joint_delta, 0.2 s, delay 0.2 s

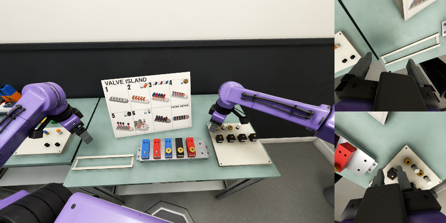R joints 108 31 67 94 -48 -91 16, 522 -113 102, 0 0 -100, 93 -37 0, 35. L joints 135 115 62 132 -35 -147 62, 311 436 148, 0 0 -100, -32 -95 0, 92. Torso joints 716. Base. Head 14 49. Camera 126 19 609, 64 16 -75, 25 -97 0

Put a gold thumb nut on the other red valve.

R411503560387461463091500 L497497505499506498503500 T498
